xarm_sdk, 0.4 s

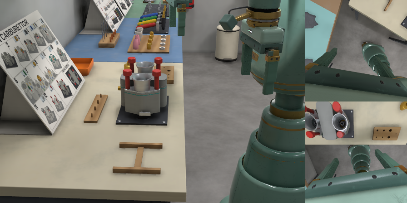R 411 -19 235, 0 0 -100, 0 -100 0, 110. L 335 430 222, 0 0 -100, 0 -100 0, 110. Base. Camera 697 1201 529, -15 -90 -40, -99 17 -1
right.set_servo_cartesian([411.3, -18.5, 235.1, 180.0, 0.1, 0.0])
right.set_gripper_position(850)
left.set_servo_cartesian([335.3, 430.4, 221.7, 180.0, 0.1, 0.0])
left.set_gripper_position(850)
base.move(0.0, 0.0, 0.0)

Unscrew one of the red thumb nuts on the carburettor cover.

right.set_servo_cartesian([411.3, -18.4, 235.1, 180.0, 0.0, 0.0])
left.set_servo_cartesian([335.2, 430.5, 221.6, 180.0, 0.0, 0.0])
base.move(34.1, 38.8, 0.7)
